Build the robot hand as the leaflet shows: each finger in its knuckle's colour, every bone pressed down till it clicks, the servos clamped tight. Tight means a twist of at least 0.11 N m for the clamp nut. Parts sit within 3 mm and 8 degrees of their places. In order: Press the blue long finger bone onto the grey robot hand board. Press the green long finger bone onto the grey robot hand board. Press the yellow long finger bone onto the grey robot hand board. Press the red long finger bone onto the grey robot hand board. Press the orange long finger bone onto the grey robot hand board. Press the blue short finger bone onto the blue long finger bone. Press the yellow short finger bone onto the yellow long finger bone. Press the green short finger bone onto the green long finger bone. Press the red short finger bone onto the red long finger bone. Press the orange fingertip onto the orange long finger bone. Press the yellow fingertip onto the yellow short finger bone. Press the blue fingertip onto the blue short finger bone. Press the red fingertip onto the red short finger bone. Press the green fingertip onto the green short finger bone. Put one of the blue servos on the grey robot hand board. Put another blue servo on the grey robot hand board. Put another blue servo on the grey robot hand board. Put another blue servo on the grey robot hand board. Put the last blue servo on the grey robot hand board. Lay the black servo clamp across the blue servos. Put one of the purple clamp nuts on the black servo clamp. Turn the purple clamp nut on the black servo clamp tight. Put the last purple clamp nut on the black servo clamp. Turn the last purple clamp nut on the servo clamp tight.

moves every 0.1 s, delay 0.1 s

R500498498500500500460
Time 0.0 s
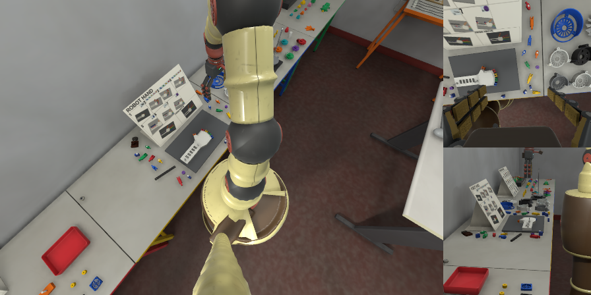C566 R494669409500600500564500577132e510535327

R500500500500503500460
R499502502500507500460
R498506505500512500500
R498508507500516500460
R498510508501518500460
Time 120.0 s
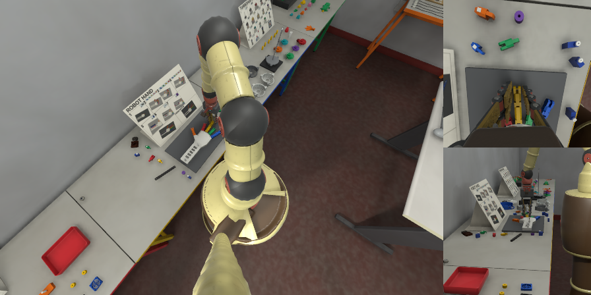C566 R487731401501600499587499451024e499569355

R502483505500485500500
R503489508500481500500
R503493510500480500504
R503497509499480500500
R503498508500480500500
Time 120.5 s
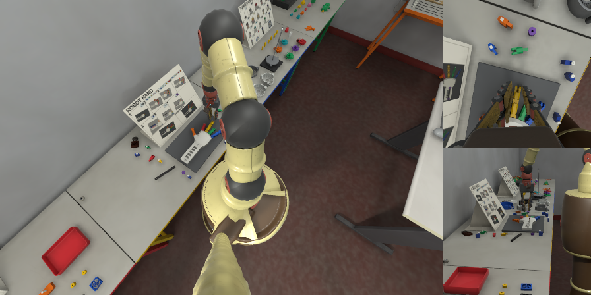C566 R487723405501600500596499473024e501564353

R503498508500480500500
R503498508500480500500
R503498508500480500500
R503498508500480500500
R502497509501480500500
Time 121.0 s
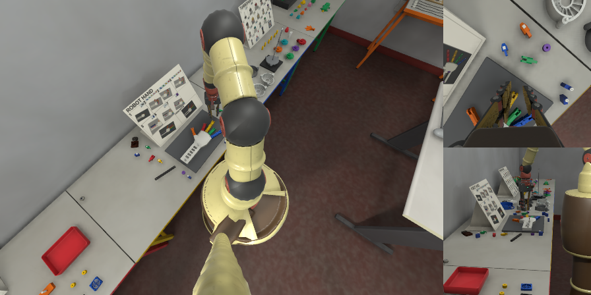C566 R489723410501600499600499508028e502566355

R502497509501480500500
R503497508500480500500
R503497508500480500500
R503498508500480501500
R502498508500480501500
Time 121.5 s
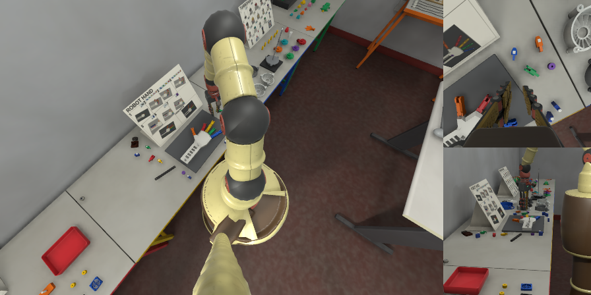C566 R490722415501600500591499542028e503567357

R502498509500480500500
R502497509501480500500
R503498509501480500500
R503498508501481500500
R503498508500481500500
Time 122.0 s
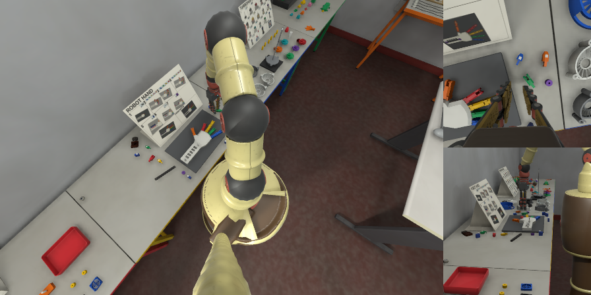C566 R491722419500600500570500571028e504568358

R503497508500480500500
R503498508500480500500
R503499508501480500500
R502501508501480500500
R502502508501481500500
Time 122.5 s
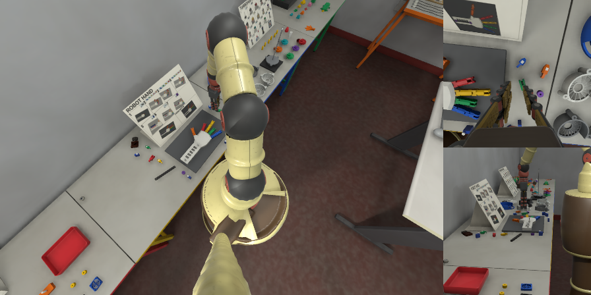C566 R492722424500600500542500591028e504570360

R501507505500487500500
R501510502500494500500
R500508500
hold
hold
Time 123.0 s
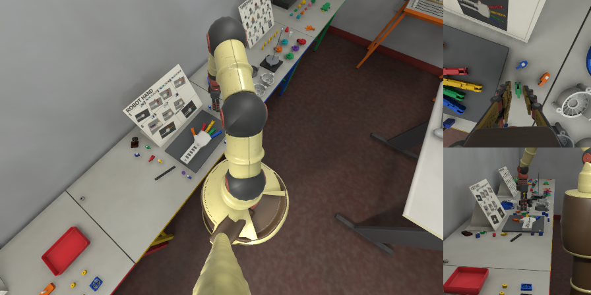C566 R493726426500600500524500597028e504574363

hold
hold
hold
R500501499500499500500
R500503499
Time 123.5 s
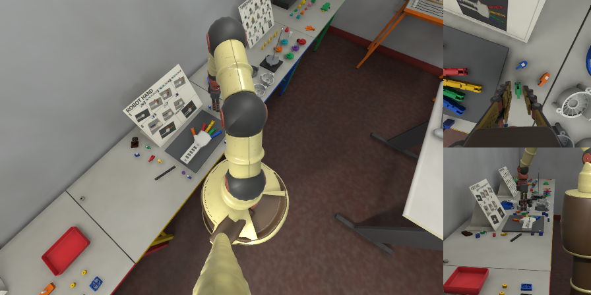C566 R493726427500600500524500597028e504574363

R501505499500499500500
R501504500
R501504500
R500504499
R500504498
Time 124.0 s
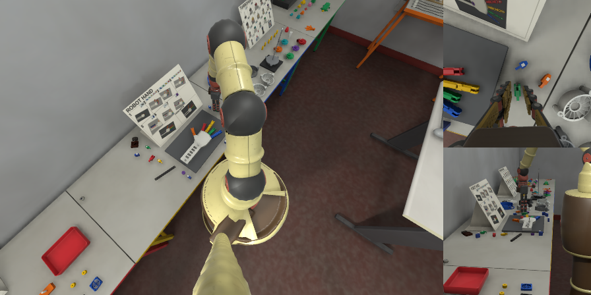C566 R493730427500600500523500597028e504576365

R500504498
R500504499
R501504499
R501504499
R501504499
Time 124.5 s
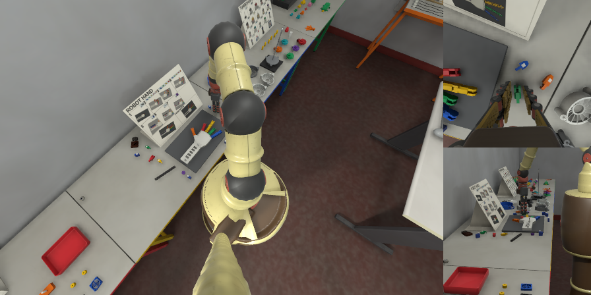C566 R493732427500600500523500597028e504578366

R500504499
R500503499
hold
R500500498
hold
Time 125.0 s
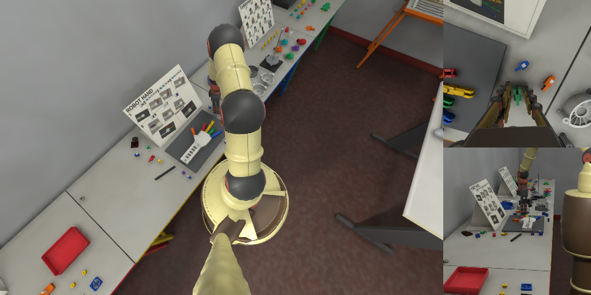C566 R493735427500600500523500597028e504580367

hold
R500498499
R500498499500499500472
hold
R500498499
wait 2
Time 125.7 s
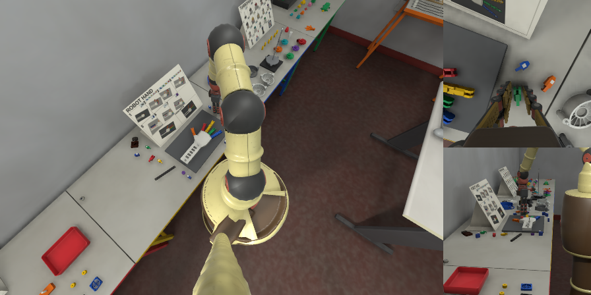C566 R493735427500600500522500598024e504580367

hold
hold
hold
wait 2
R501487499
R501477498501502500500
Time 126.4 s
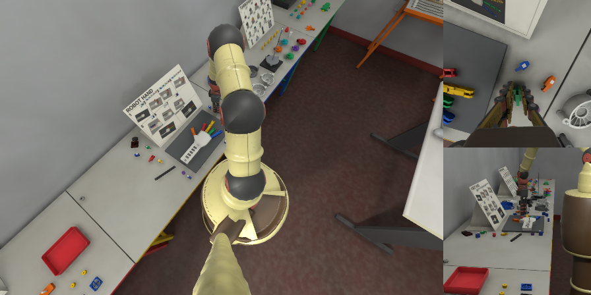C566 R493735427500600500522500598017e504580367

R500471495501507500500
R500475490500513500500
R500482489499517500500
R500490489499519500500
R500496487499520500500
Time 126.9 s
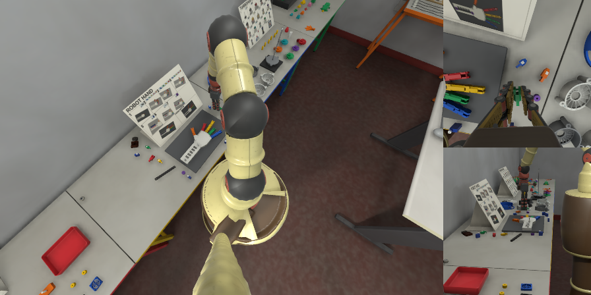C566 R493724425500600501537499593017e505572362

R500497488500520500500
R501497487500520500500
R501497487500520500500
R501497488500520501500
R501497488500520500500
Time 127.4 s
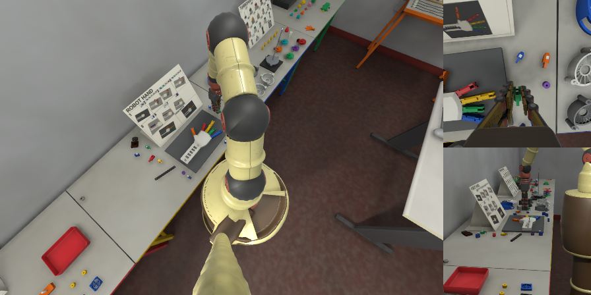C566 R493724419500600500567500575017e505569359

R501498487500520500500
R500498488500519500500
R500499487500519500500
R501498487500520500500
R501497487500520500500
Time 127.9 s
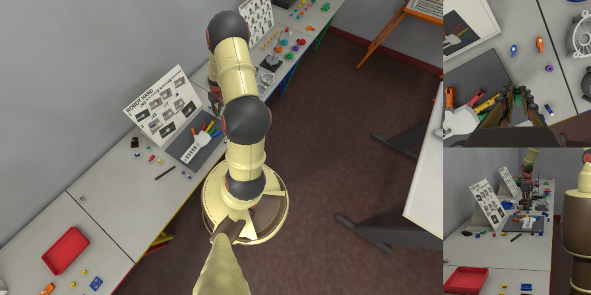C566 R494723413500600500588500548017e505567356

R501497487500520500500
R501498488500520500500
R501499488500520500500
R501498488500520501500
R500498488500520501500
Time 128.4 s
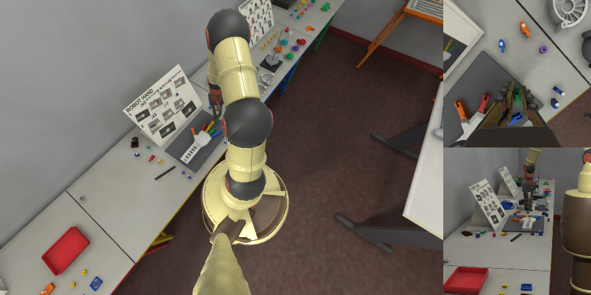C566 R494723408500600500599500514017e505564354

R500498487500520500500
R500498487500519500500
R500498488500519500500
R501498487499520500500
R501498487499520500500
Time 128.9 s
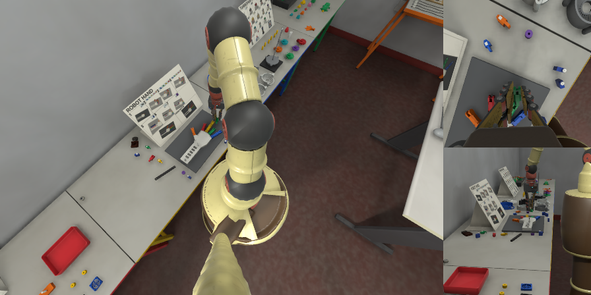C566 R494723402500600501598500480017e505562351

R501498488500520500500
R501499487500520500500
R501499487500519500500
R500500488500519500500
R500503489500519500500
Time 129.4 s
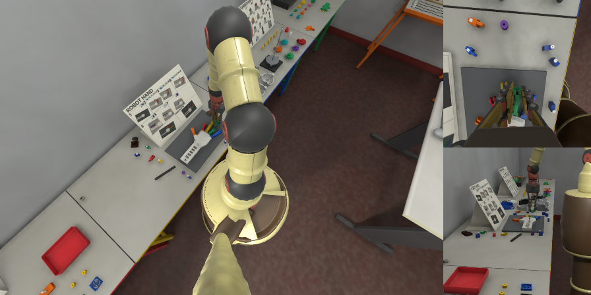C566 R495723396500600500585500447017e505561349

R500508492500513500500
R500511496500506500500
R500508498
hold
hold
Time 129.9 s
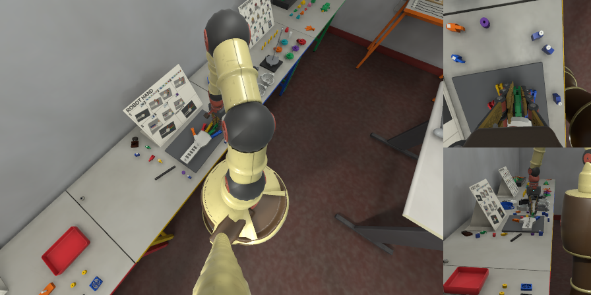C566 R495727393500600500573500432017e504563350

R500498498
hold
hold
hold
hold
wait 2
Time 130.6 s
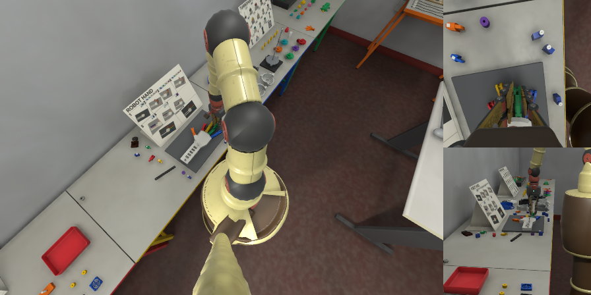C566 R495727393500600500574500432017e504563350

R500499499
R500500500
hold
R500500499
hold
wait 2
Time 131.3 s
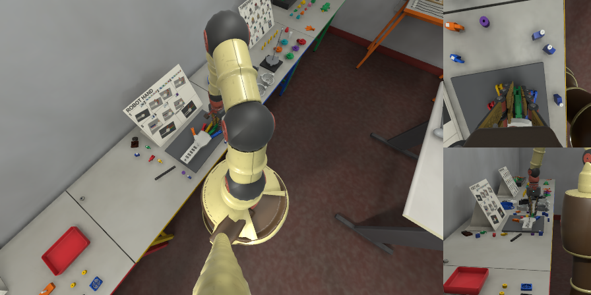C566 R495728394500600500574500432017e504564351

hold
hold
R501498499
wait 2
R500499499
R500500499
R500501499
R500501499
R501501499
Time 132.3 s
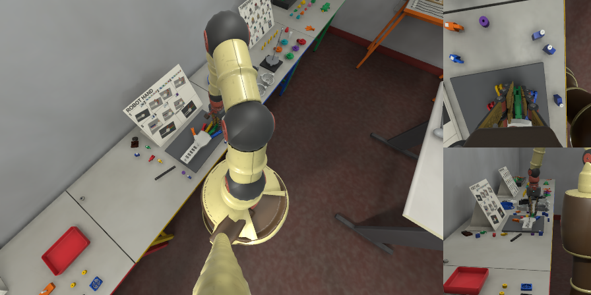C566 R495729394500600500574500432017e504564351

R501501499
R501501499
hold
R500501499
R500501499
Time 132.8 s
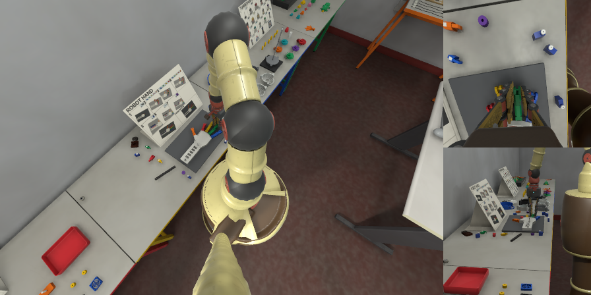C566 R495730394500600500574500432017e504565352

R500501499
R500501499
R500501499
R500501499
R500500499501500500500
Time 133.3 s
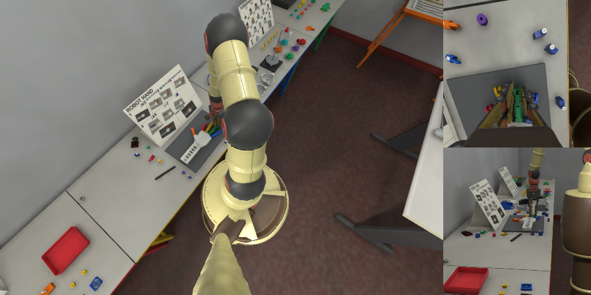C566 R495731394500600500574500432017e504566353

R500500499
R500501499
R500502499
hold
R500498499
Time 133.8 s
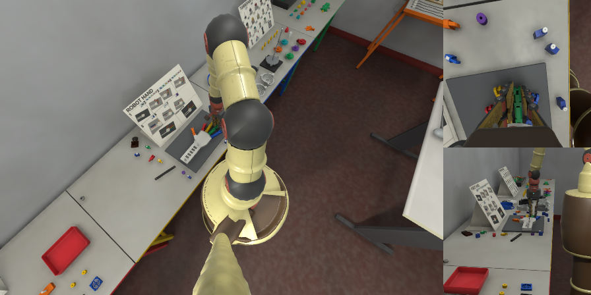C566 R495732394500600500574500432017e504567353

hold
hold
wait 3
R500499499500500500514
R500499499500501500507
hold
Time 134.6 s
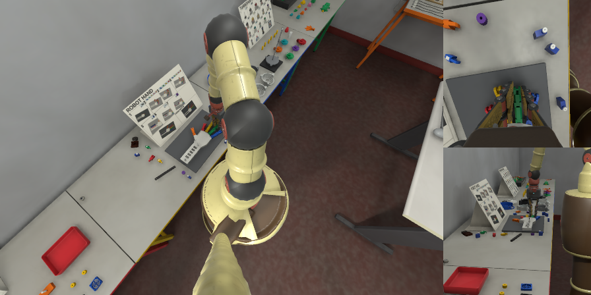C566 R495732394500600500574500432017e504567353

hold
hold
hold
hold
hold
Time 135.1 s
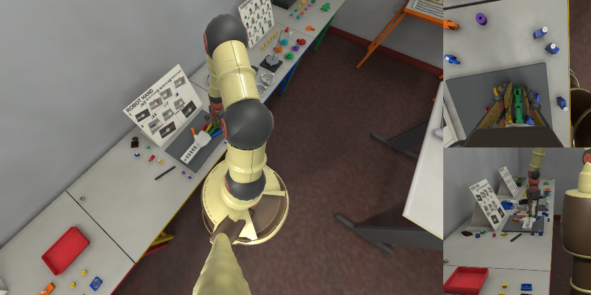C566 R495732394500600500573500432024e504567353

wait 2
R500488499
R498478498
R488470494500499500500
R477473486500498500500
R466480481500497500500
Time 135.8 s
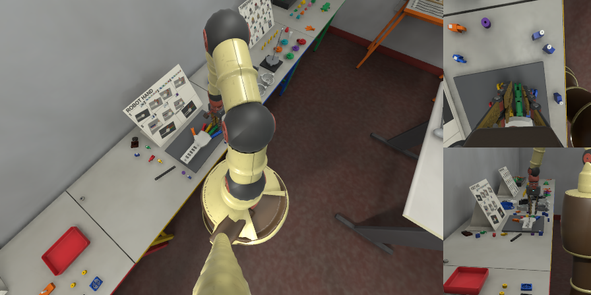C566 R493725393500600500573500432024e503562349

R460488477500497500504
R457493476499497500500
R457494476499497501500
R458493477499497501500
R459492478500497501500
